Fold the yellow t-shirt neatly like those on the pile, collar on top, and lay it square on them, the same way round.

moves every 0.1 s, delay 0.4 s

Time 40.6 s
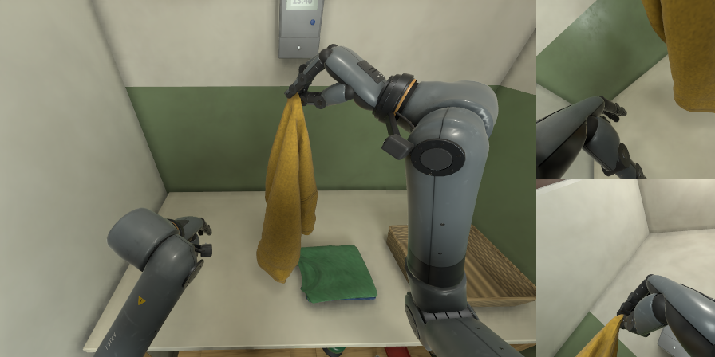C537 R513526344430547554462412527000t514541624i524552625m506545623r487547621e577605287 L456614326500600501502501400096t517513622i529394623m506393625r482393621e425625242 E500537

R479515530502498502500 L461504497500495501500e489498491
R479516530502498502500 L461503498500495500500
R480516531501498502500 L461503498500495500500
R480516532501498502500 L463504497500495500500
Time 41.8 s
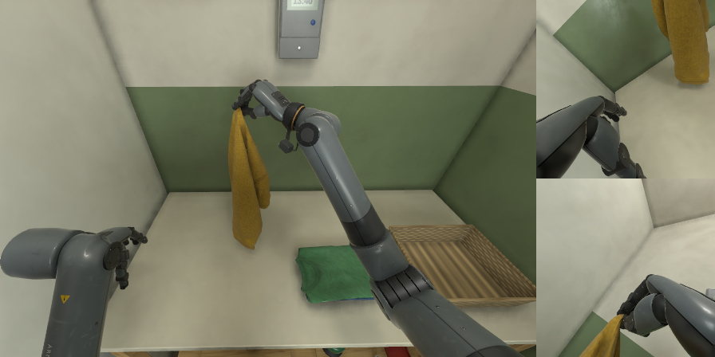C537 R482545382423539550466408520000t514541624i524552625m506545623r487547621e563599295 L416619323500600501519501402096t517513622i529394623m506393625r482393621e430626230 E500537

R466507520e486471515
R466506520
R465507520
R469508516
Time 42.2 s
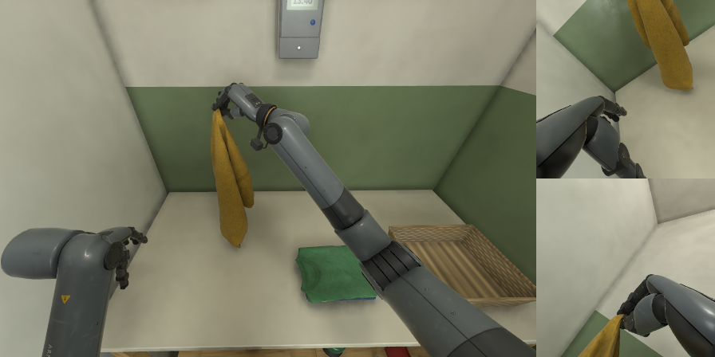C537 R466549391423539550466408520000t514541624i524552625m506545623r487547621e558590302 L416619323500600501519501402096t517513622i529394623m506393625r482393621e430626230 E500537

R486516500498500497500
R502527481496499494500
R512531473496499494500
R513530471496499495500
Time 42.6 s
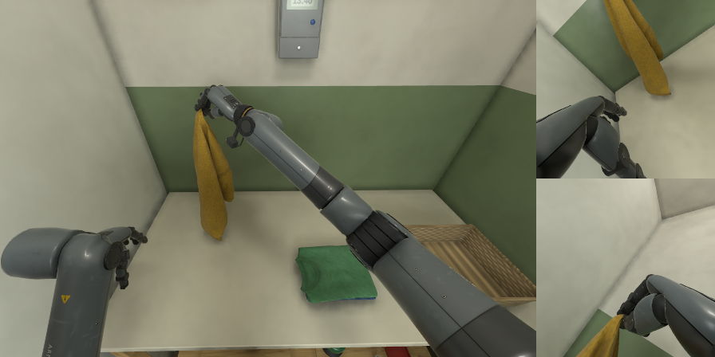C537 R451552400423539550466408520000t514541624i524552625m506545623r487547621e550576308 L416619323500600501519501402096t517513622i529394623m506393625r482393621e429626230 E500537

R512528471496498494500
R510528471496498493500e520526486
R511529472496498493500
R512529473496498494500
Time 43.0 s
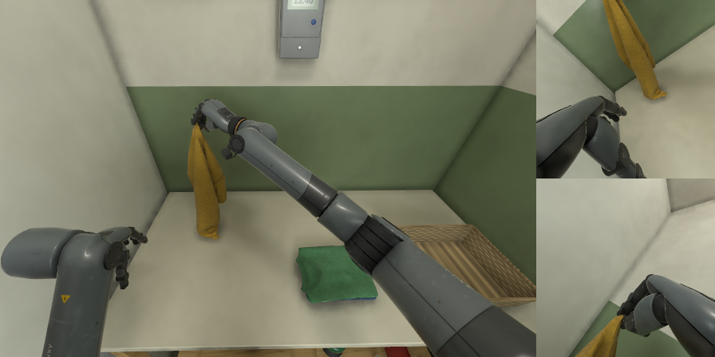C537 R450562395425547547460412523000t514541624i524552625m506545623r487547621e552582305 L416619323500600501519501402096t517513622i529394623m506393625r482393621e430626230 E500537

R512529472496498494500
R512529471496499493500
R510529472495499493500
R509529473495498494500
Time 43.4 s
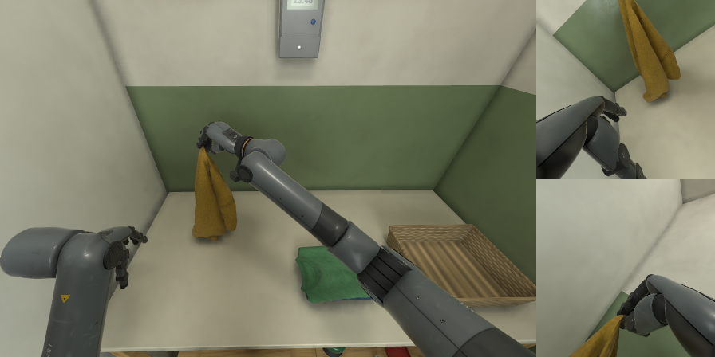C537 R455575382429556543451417527000t514541624i524552625m506545623r487547621e559595299 L416618323500600501519500402096t517513622i529394623m506393625r482393621e430626231 E500537

R511531473496498493500
R512532473496498493500
R512532473495498493500
R510532473496498494500
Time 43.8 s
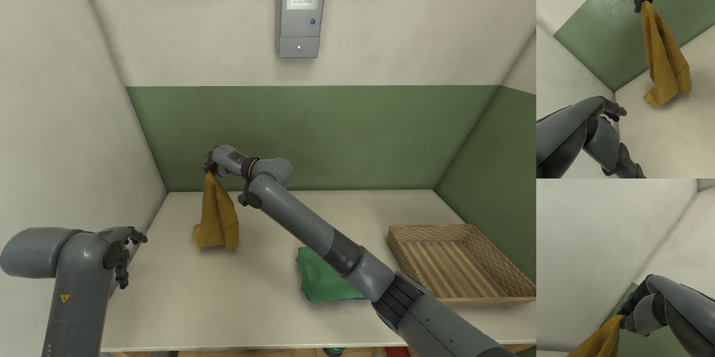C537 R460588370435565539443424531000t514541624i524552625m506545623r487547621e565604291 L416618323500600501519501402096t517513622i529394623m506393625r482393621e429626231 E500537

R510531473496499494500
R510532473496499493500
R510529475496498493500
R510528476496498494500
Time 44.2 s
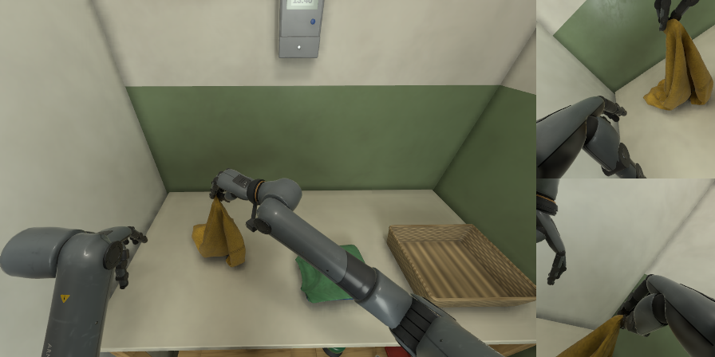C537 R466602358441574533435432534000t514541624i524552625m506545623r487547621e573609283 L416618323500600501519501402096t517513622i529394623m506393625r482393621e429626231 E500537

R510527477497499495500
R511527477497499494500
R511526477497498494500
R512526477497498494500
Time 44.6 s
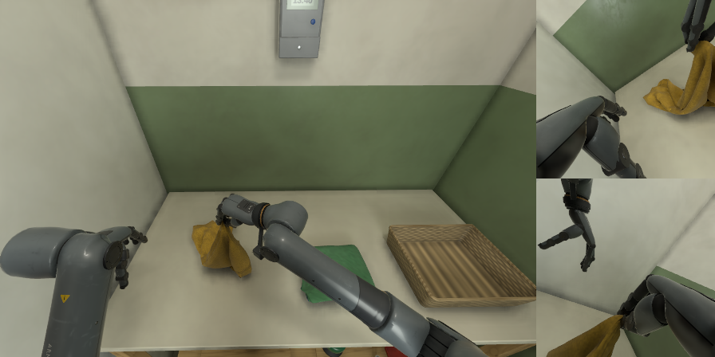C537 R470614348447580528429440536000t514541624i524552625m506545623r487547621e579614275 L416618323500600501519501402096t517513622i529394623m506393625r482393621e429626231 E500537

R512527477497499494500
R511525478497499495500
R506516486498499497500
R502505496
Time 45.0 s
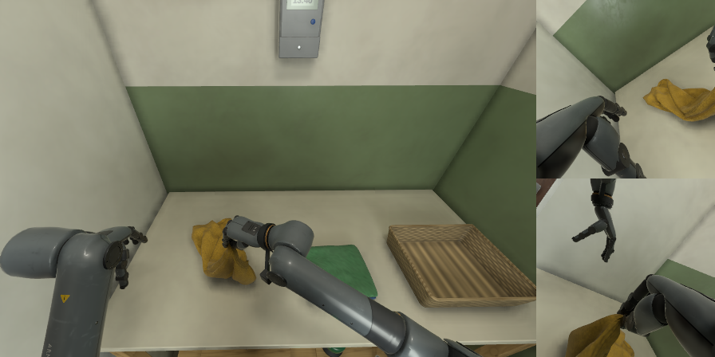C537 R476627336454586523423449537000t514541624i524552625m506545623r487547621e584616268 L416618323500600501519501402096t517513622i529394623m506393625r482393621e429626231 E500537

hold
hold
hold
hold
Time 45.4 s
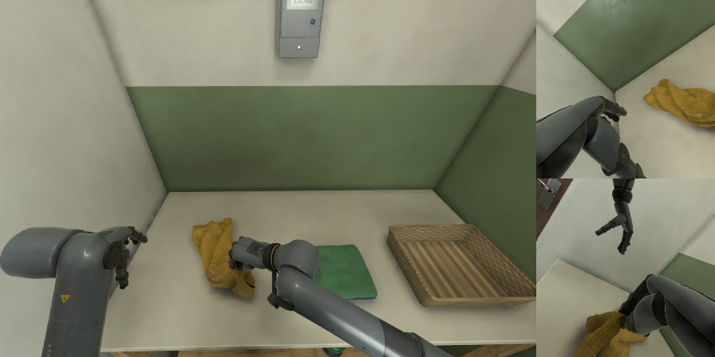C537 R480637328460590519419456538000t514541624i524552625m506545623r487547621e588617261 L416618323500600501519501402096t517513622i529394623m506393625r482393621e429626231 E500537

R504511490498499497500
R508523481497499495500
R511527477497499494500
R512526476497499494500
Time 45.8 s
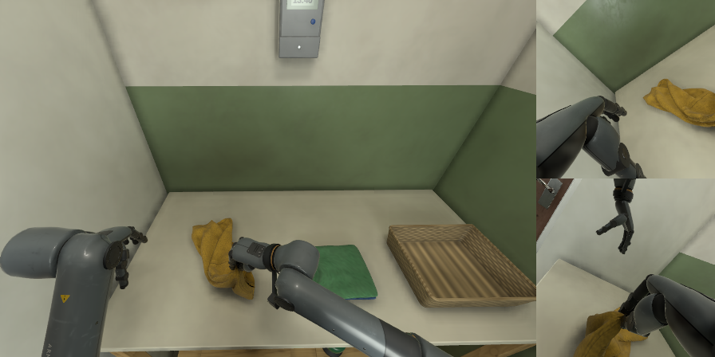C537 R481637327460590519419456538000t514541624i524552625m506545623r487547621e588617261 L416618323500600501519501402096t517513622i529394623m506393625r482393621e429626230 E500537

R512527476497499494500
R511528476497499494500
R511528477497498494500
R511528477497498494500
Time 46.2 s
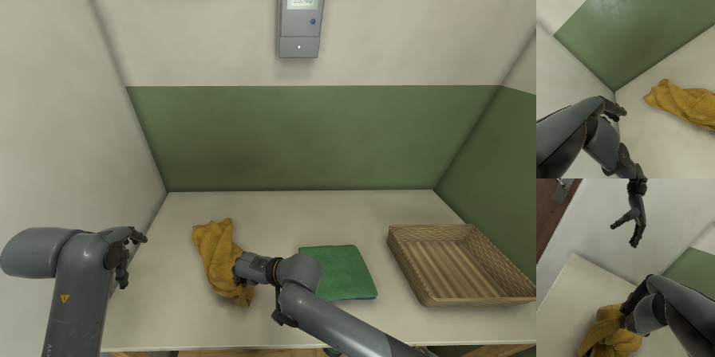C537 R485646320467593515415464538000t514541624i524552625m506545623r487547621e591617257 L416618323500600501519501402096t517513622i529394623m506393625r482393621e429626231 E500537

R511528477497499495500
R511525478497499495500
R507515487
hold
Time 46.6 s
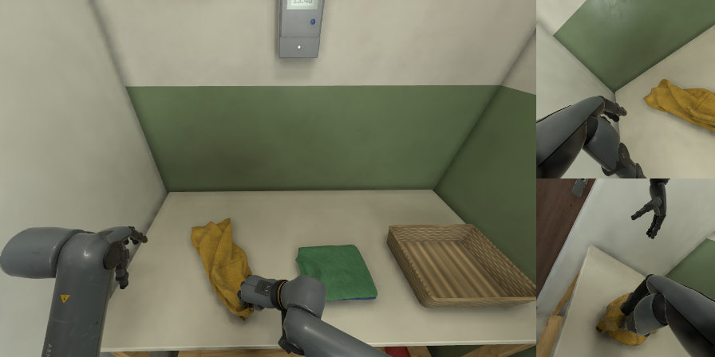C537 R490658309475596511411473537000t514541624i524552625m506545623r487547621e594617250 L416618323500600501519501402096t517513622i529394623m506393625r482393621e429626231 E500537

R500500500500500499500
hold
hold
hold
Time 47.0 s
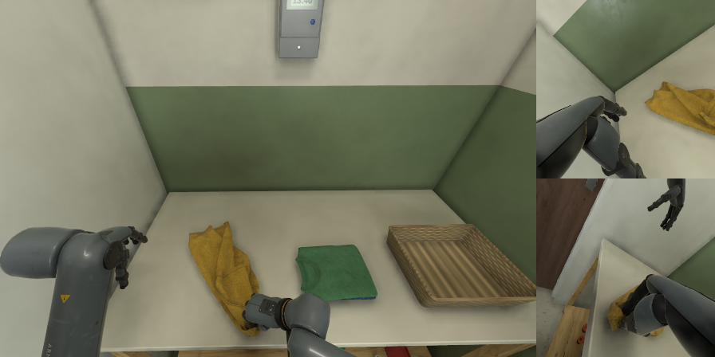C537 R494667302480598507410479537000t514541624i524552625m506545623r487547621e596617244 L416618323500600501519501402096t517513622i529394623m506393625r482393621e429626231 E500537

hold
E509511
E529535
E549558
E555567
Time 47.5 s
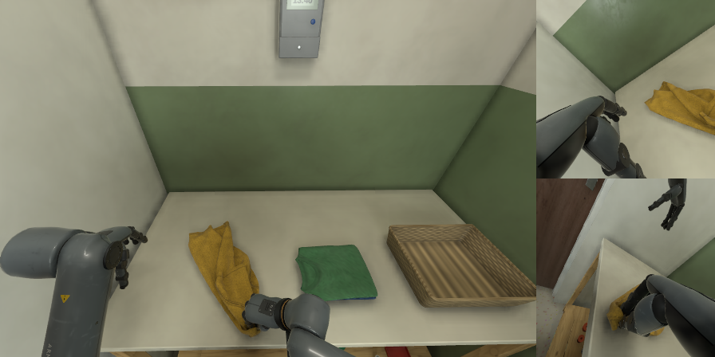C537 R494667302481598507409480537000t514541624i524552625m506545623r487547621e596617244 L416618323500600501519501402096t517513622i529394623m506393625r482393621e429626231 E500537

E543552
hold
hold
hold
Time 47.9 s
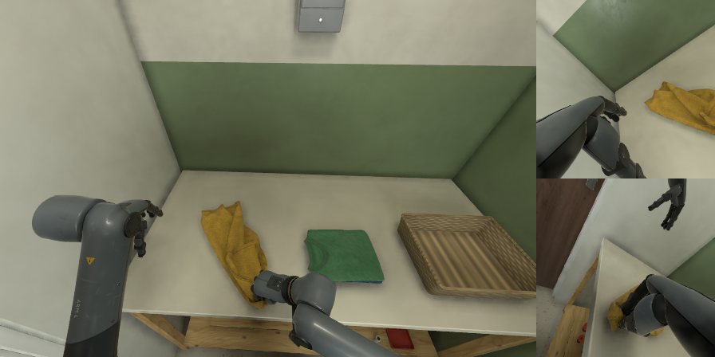C544 R501664304482598509414480546000t514541624i524552625m506545623r487547621e597615236 L425616332500600501510501400096t517513622i529394623m506393625r482393621e430624239 E506544

hold
hold
hold
hold
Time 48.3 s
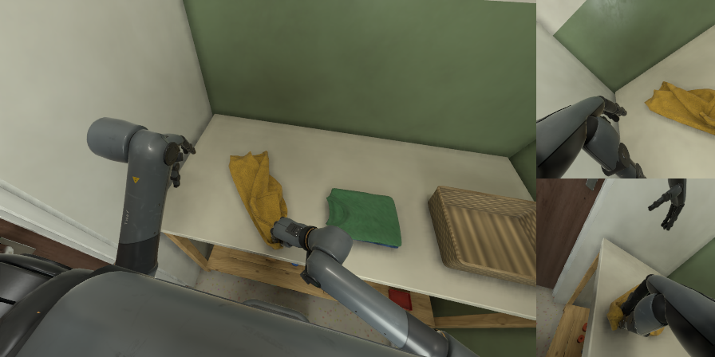C554 R511661306483598512421480558000t514541624i524552625m506545623r487547621e597612225 L441613345500600501495501400096t517513622i529394623m506393625r482393621e432621252 E514554

Rt505515494i499490496m500502500r500504500
Rt503497499i501508501m500517504r499512501
Rt502479500i502519501m500530504r497529502
Rt502478501i502522500m500527503r498522500
Rt501477500i502518499m500514498
Ri501511498m500508497r499507498
Rt501494500
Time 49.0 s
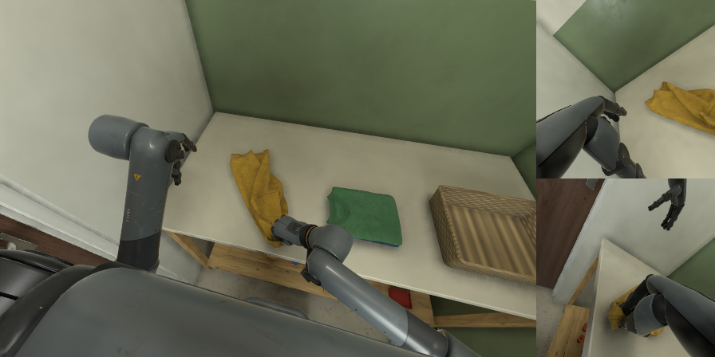C554 R512661306483598512421480558000t514541623i524553626m506548624r487551621e597612224 L442613345500600501495501400096t517513622i529394623m506393625r482393621e432620252 E514554

Rt500498500
Rr500502500
hold
hold
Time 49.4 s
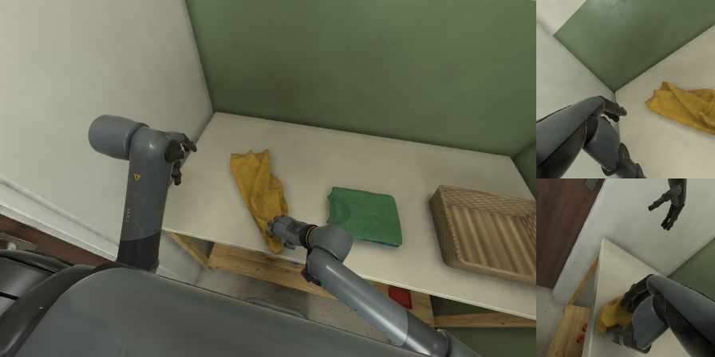C554 R512661306483598512421480558038t516519624i526574625m506573626r485573622e597612225 L442612345500600501495501400096t517513622i529394623m506393625r482393621e432620252 E514554

R502488500
R505475500
R506471501
R507473502500501500500
R518478508498505499500
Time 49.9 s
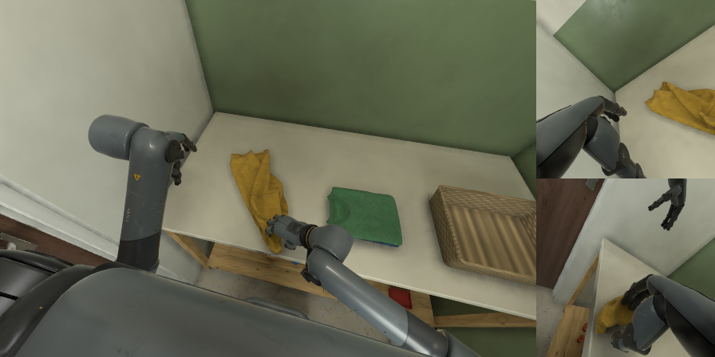C554 R512661306483598512421480558046t517516623i526578624m506578624r485578621e597612225 L442612345500600501495501400096t517513622i529394623m506393625r482393621e432620252 E514554

R529483514496509497500
R535486517496511496500
R536486517496511496500
R536486517495511496500
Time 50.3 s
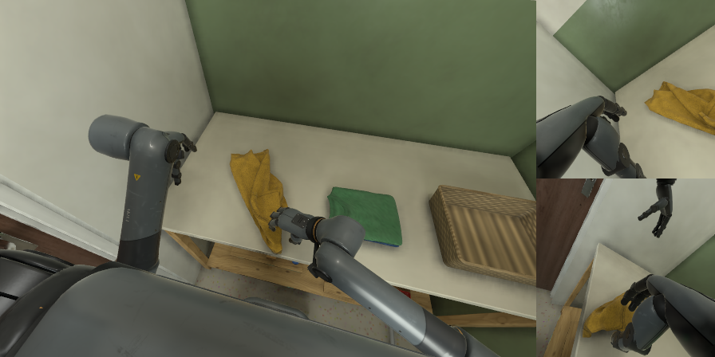C554 R514650306483598512422479559046t517516623i526578624m506578624r485578621e601609225 L442612345500600501495501400096t517513622i529394623m506393625r482393621e432620252 E514554

R535485517496511496500
R536486517496512496500
R533487515496511496500
R520492509
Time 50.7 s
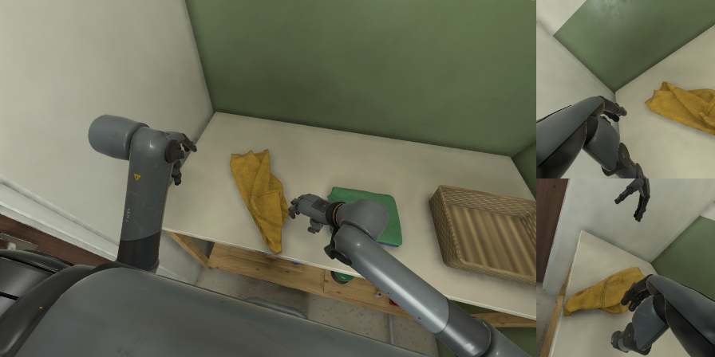C554 R530642314491599508432488573046t517516623i526578624m506578624r485578621e605605227 L442612345500600501495501400096t517513622i529394623m506393625r482393621e432620252 E514554

R507497503499502499500
hold
hold
R499500500 L515508503500504500500t500498501i500502501m500503500r500503500
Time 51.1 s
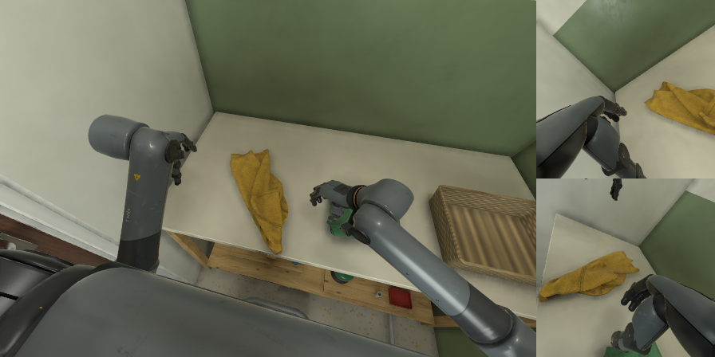C554 R544636321497600503444496583046t517516623i526578624m506578624r485578621e609602230 L442613345500600501495501400096t517513622i529394623m506393625r482393621e432620252 E514554

L531517506500509500500t500492502i499508501m500508500r501508500
L537520507500512500500t500489501i499511501m500512500r501512500
L536519506500512500500t500490501i499511500m500512500r501512500
L535518506500511499500t500488500i499511500m500512500r501512500
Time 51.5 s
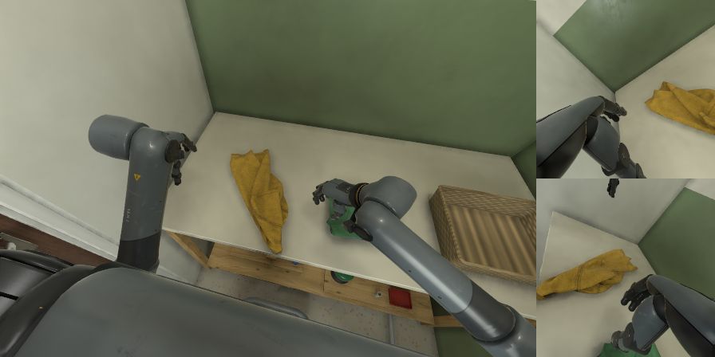C554 R545635321497600502445497583046t517516623i526578624m506578624r485578621e610601231 L442613345500600501494501400096t517513622i529394623m506393625r482393621e432620252 E514554

L534518505500511499500t500488500i499512500m500512500r501512500
L535518505500511500500t500488500i499513500m500512500r501512500
L537518505501511500500t500488500i499512500m500512500r501512500
L536519505501512499500t500489500i499511500m500512500r501511500
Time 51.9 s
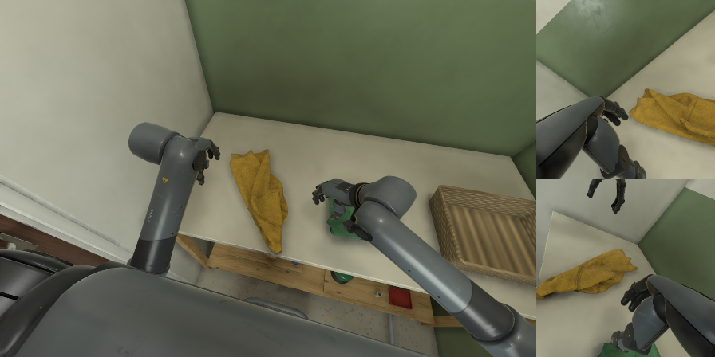C554 R545635321497600502445497583046t517516623i526578624m506578624r485578621e609601231 L458621348500600500477500403079t517501624i528407625m506406625r483406621e433621252 E514554

L535519505500512499500t500491500i500505500m500505500r500505500
L535520506500511499500t500498500i500504500m500505500r500504500
L535520506500511500500t500498500m500502500
L535520505500512500500i500503500e503498513
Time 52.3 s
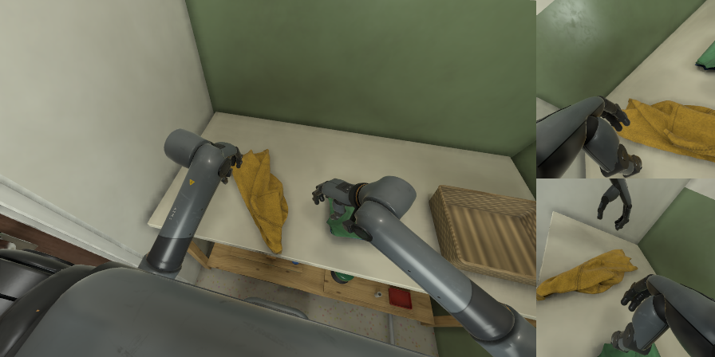C554 R545635321497600502445497583046t517516623i526578624m506578624r485578621e609601231 L472628351500600500463500407053t517489624i527420625m506419625r484419621e436621254 E514554

L535518505501512499500t500491498i500506499m500503499e495495517
L535518505500511499500t500498500i500501500m500501500
L532519504500510500500i500498500m500499500
L524520501
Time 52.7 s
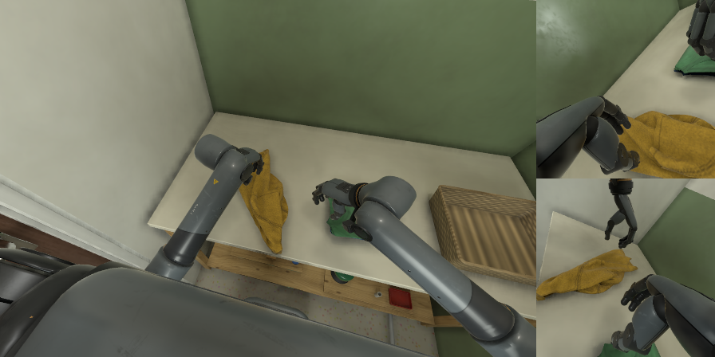C554 R545635321497600502445497583046t517516623i526578624m506578624r485578621e609601231 L490638354500600500445500417039t517482624i526427625m506427625r485426621e438621259 E514554

L514520499500502499500i500498500m500499500
L510521498
L508521498
L504520498
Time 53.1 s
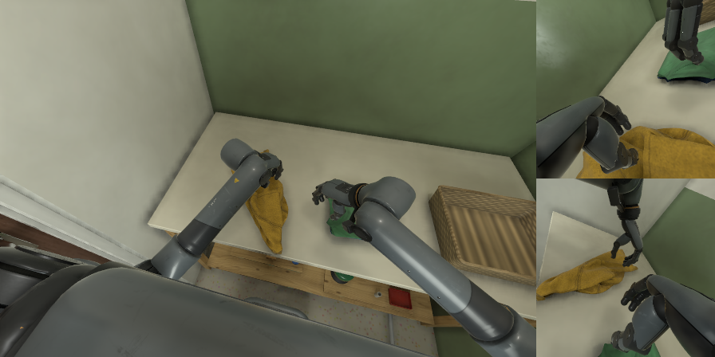C554 R545636321497600502445497583046t517516623i526578624m506578624r485578621e610601231 L503646356500600500433500426033t517478623i526429625m506428624r485426621e439620266 E514554

L501518499
L499517500
L499516500
L500510500
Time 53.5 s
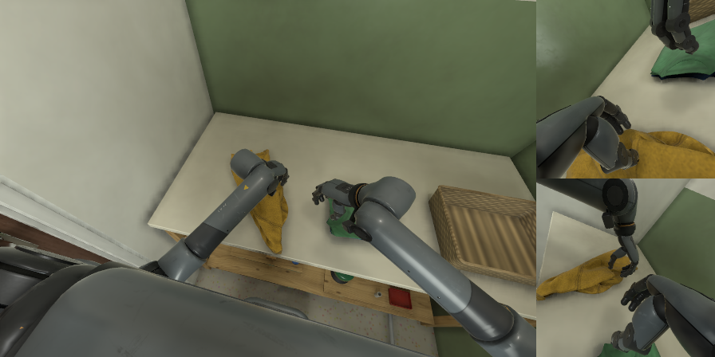C554 R545636321497600502445497583046t517516623i526578624m506578624r485578621e609601231 L509656355501600500432500427036t517479624i526427625m506427624r485426621e441621266 E514554

L500503500
hold
hold
Lt500497500i500502500m500503500r500503500
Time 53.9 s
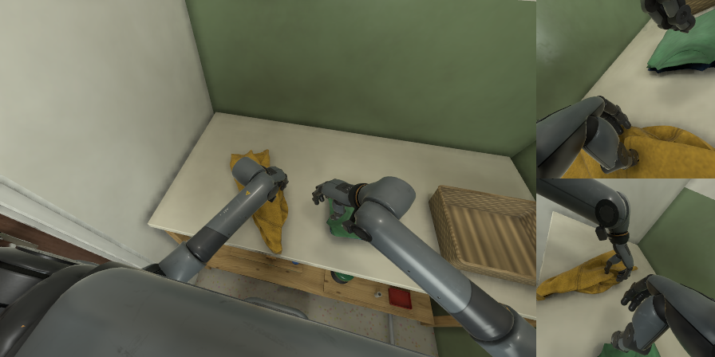C554 R545636321497600502445497583046t517516623i526578624m506578624r485578621e609601231 L509664355501600500432500427036t517479624i526427625m506427624r485426621e441621264 E514554

Lt500494500i500504500m500505500r500505500
Li500504500r500505500
Lt500495500i500504500m500505500r500505500
Lt500496500i500504500m500505500r500505500
Lt500496500i500504500m500505500r500505500
Lt500495500i500504500m500505500r500505500
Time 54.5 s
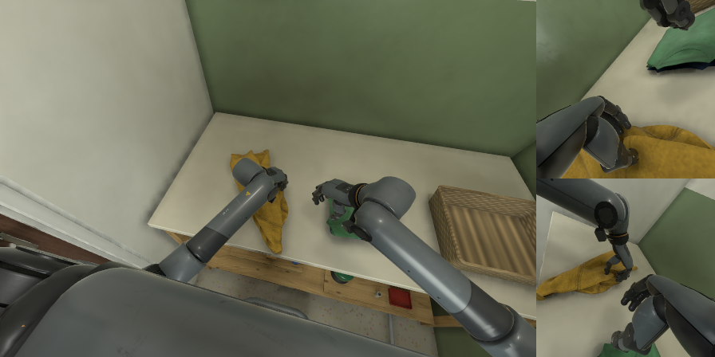C554 R545636321497600502445497583046t517516623i526578624m506578624r485578621e609601231 L509664355501600500432500427032t517477624i526429625m506429624r485429621e441621264 E514554

Lt500495500i500505500m500505500r500505500
Lt500495500i500505500m500505500r500505500
Lt500495500i500505500m500505500r500505500
Lt500495500i500505500m500505500r500505500
